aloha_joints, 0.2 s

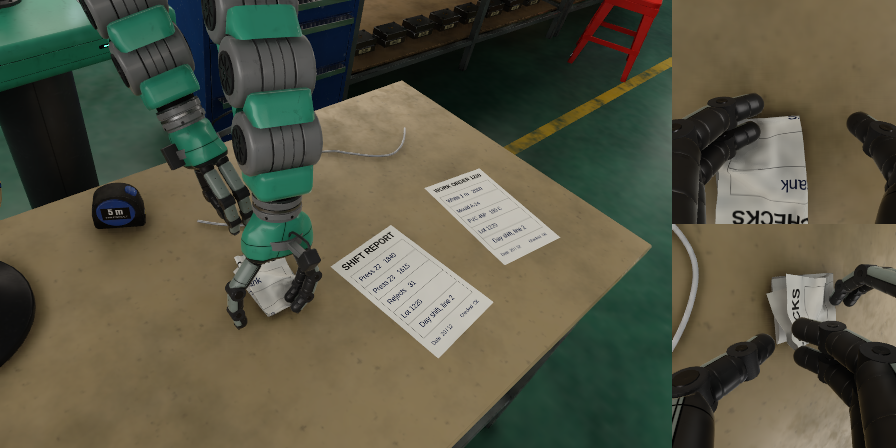R joints -19 12 -3 29 41 -4 -9, 696 -24 69, 61 5 -79, 78 -19 59, 12, tips 0 -15 146, 12 14 146, -12 14 147. L joints -2 24 -12 8 9 21 96, 824 -57 25, 22 -11 -97, -28 -96 5, 62, tips 0 55 146, 12 -22 146, -12 -25 146. Camera 1099 -372 602, -39 60 -70, 74 66 14
[-0.037, 0.413, -0.202, 0.135, 0.157, 0.365, 1.673, 0.49, 0.000, 0.055, 0.146, 0.012, -0.022, 0.146, -0.012, -0.025, 0.146, -0.340, 0.204, -0.050, 0.510, 0.721, -0.063, -0.154, 0.10, 0.000, -0.015, 0.146, 0.012, 0.014, 0.146, -0.012, 0.014, 0.147]

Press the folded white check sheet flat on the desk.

[-0.029, 0.413, -0.206, 0.131, 0.151, 0.373, 1.639, 0.49, 0.000, 0.054, 0.145, 0.012, -0.025, 0.147, -0.012, -0.025, 0.146, -0.340, 0.204, -0.050, 0.510, 0.721, -0.063, -0.154, 0.10, 0.000, -0.016, 0.146, 0.012, 0.014, 0.147, -0.012, 0.015, 0.146]
